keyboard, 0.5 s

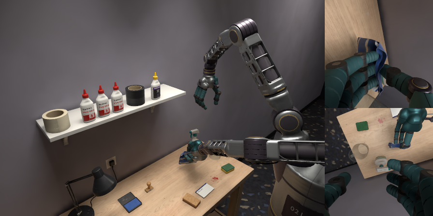R 335 669 1522, 0 100 0, -92 0 -39, 91, tips 0 -87 232, 37 33 235, 0 32 234, -37 32 235. L 212 1045 1415, -28 64 72, -24 -77 59, 0, tips 0 15 232, 37 -13 235, 0 -14 238, -37 -13 235. Camera 2103, 0 42 91, 100 1 0

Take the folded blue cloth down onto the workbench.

R> f4 s1 e1 L> d2 f12 w5
